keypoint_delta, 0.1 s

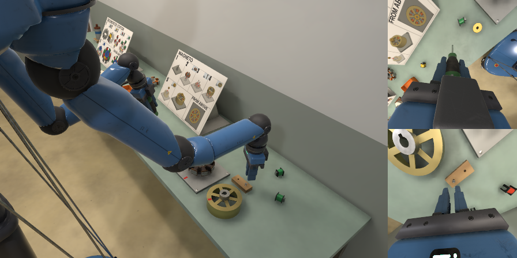R 213 758 759, 0 100 0, -10 0 99, 16. L -170 631 1020, 28 94 18, -36 28 -89, 30. Base. Camera 836, 0 59 81, 100 -1 0

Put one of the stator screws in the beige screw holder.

R503491495485501502516501498 L546498489498496520488513459 B500500500
